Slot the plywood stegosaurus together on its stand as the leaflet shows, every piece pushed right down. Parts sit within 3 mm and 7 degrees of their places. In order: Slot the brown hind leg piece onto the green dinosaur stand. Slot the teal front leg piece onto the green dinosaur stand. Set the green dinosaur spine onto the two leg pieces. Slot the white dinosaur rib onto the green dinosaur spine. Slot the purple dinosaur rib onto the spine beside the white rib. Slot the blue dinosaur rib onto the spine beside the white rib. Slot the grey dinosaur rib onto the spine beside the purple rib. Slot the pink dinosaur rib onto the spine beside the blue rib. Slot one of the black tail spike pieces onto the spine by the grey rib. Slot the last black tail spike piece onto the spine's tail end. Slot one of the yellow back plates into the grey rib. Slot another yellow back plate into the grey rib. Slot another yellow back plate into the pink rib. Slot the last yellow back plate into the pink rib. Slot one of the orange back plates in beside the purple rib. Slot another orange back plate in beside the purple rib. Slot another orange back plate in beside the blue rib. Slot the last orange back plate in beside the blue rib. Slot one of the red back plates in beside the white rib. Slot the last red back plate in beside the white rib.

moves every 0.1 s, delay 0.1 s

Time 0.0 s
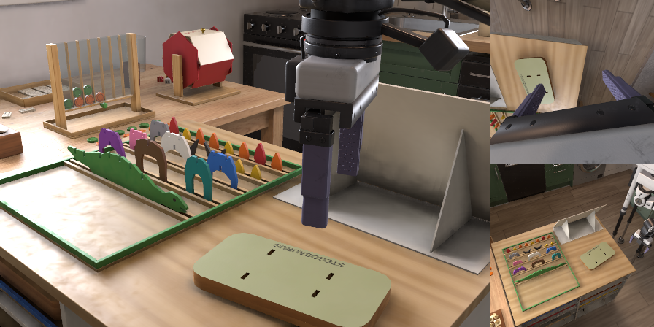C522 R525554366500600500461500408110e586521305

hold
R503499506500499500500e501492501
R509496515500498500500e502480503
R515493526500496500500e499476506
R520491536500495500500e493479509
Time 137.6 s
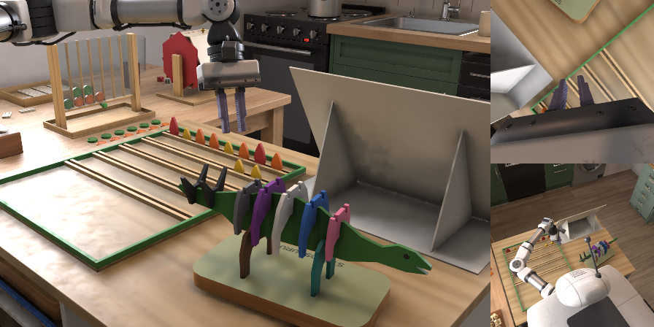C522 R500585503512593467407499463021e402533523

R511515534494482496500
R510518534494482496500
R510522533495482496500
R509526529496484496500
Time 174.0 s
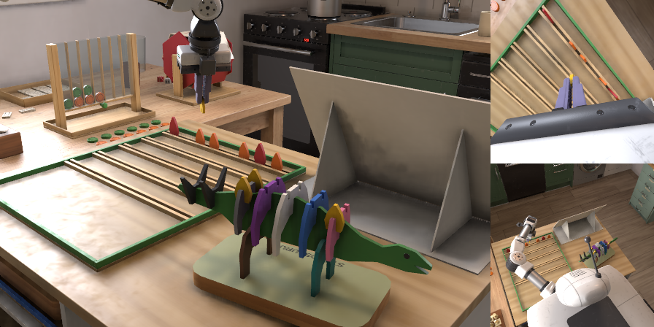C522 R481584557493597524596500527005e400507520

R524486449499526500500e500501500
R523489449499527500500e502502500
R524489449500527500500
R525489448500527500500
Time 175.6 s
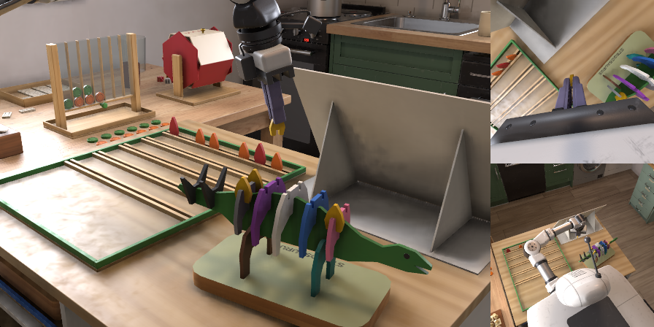C522 R519570471523597508529501404005e427509509

R523501445499528500500
R521502445500528500500
R521503444500527499500
R522504445500526500500
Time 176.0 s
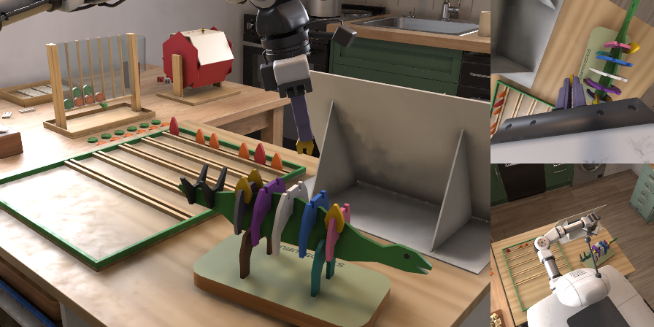C522 R529570449524597498490500401005e440513501

R520506449499525500500
R517509456499522500500
R512511468500516499500
R507512480500510499500
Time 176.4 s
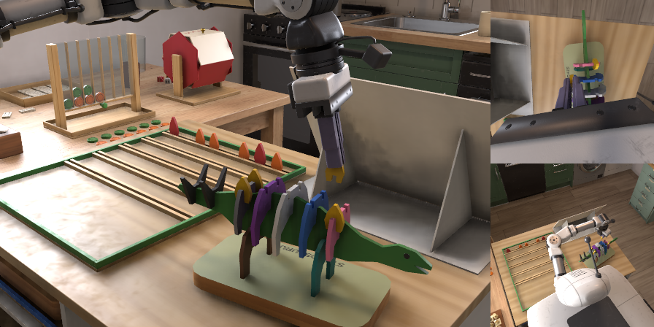C522 R537572428521597489456499410005e453518488

R503509491
R501506498
R500503499500500500500
hold
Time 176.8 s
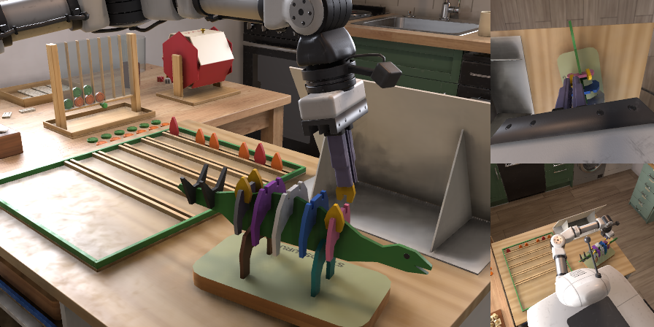C522 R539576422521597487448500414005e456520485

hold
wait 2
R500501500
R500503499
R500505499
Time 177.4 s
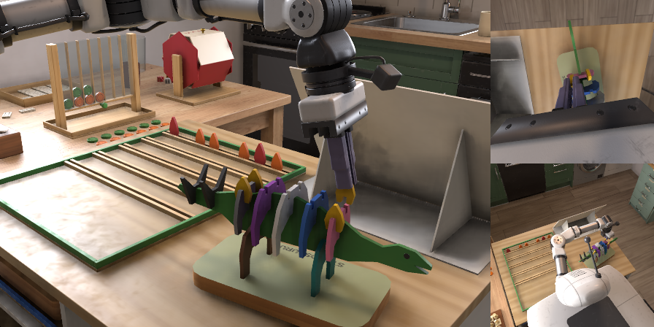C522 R539577422520597487448500415005e456520485

R500506499
R500506500
R500506500
R500506500
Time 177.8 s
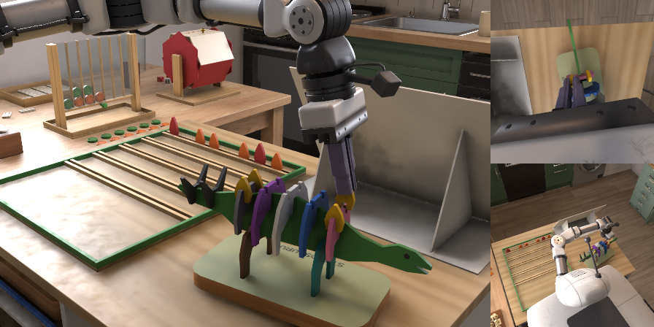C522 R539579422520597487448500415005e456521485

R500506500
R500505500
R500505501
R500504501
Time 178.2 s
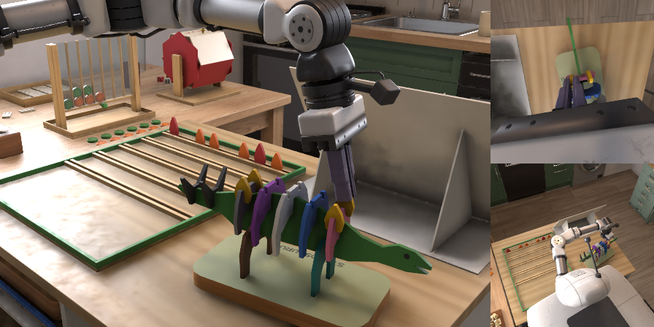C522 R539581422520597487448500415005e456523485

hold
hold
hold
R500502499
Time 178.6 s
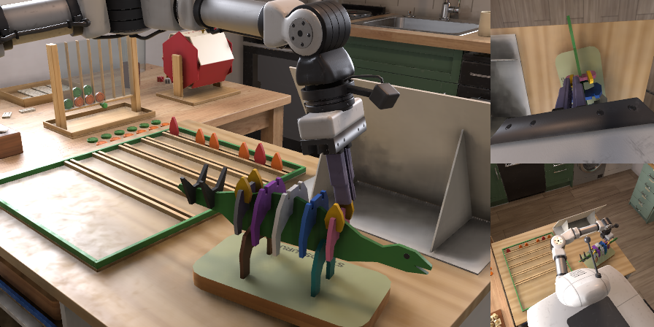C522 R539582422520597488448500415005e456523485

R500505499500500500516
hold
hold
hold
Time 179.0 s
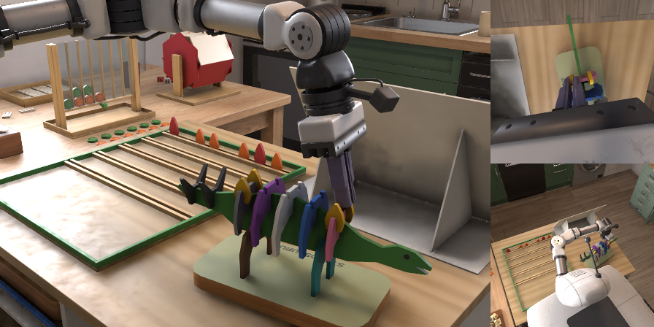C522 R539583422521597488448500414005e456524485

hold
hold
R500498500
R500490500
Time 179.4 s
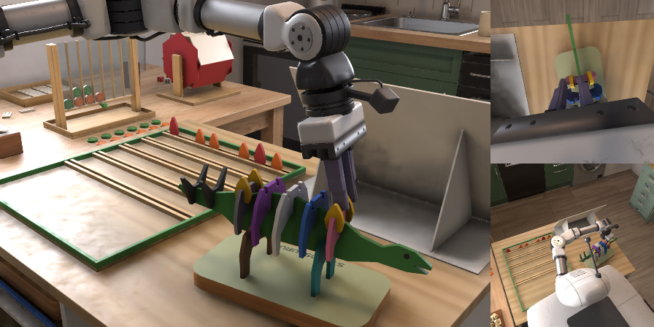C522 R539584422520597488448500415021e457524485

R499482502
R496480510500501499500
R491483520499501499500
R485489534498501498500
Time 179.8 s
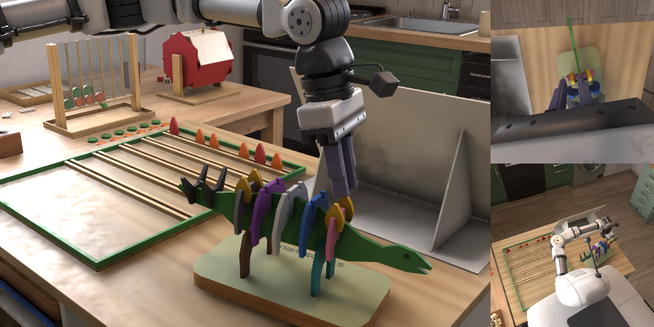C522 R539578423521597487448500415021e455521486

R480494544498502497500
R478498551498503497500
R478499551498503497500
R479502552498502497500
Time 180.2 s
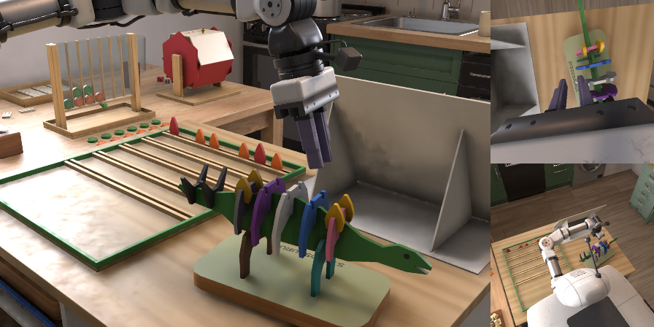C522 R531575440524596484445500416021e443520500

R479504553498502497500
R480505554497502497500
R481506553497502498500
R482508554498502498500
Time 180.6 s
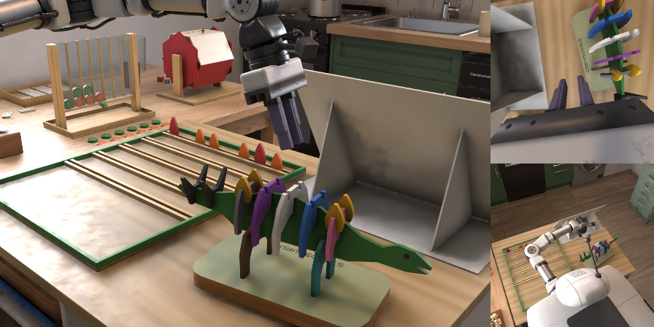C522 R522576461528594480443500418021e425524514

R482509555498503497500
R484510556498503497500
R486511556498502497500
R486512555498502497500
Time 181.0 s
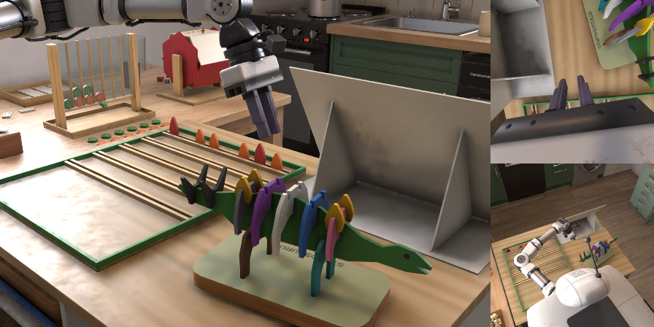C522 R515579484531592476440500420021e409530521

R486513554497502497500
R488513554498502497500
R492514554498502497500
R497516550498502498500
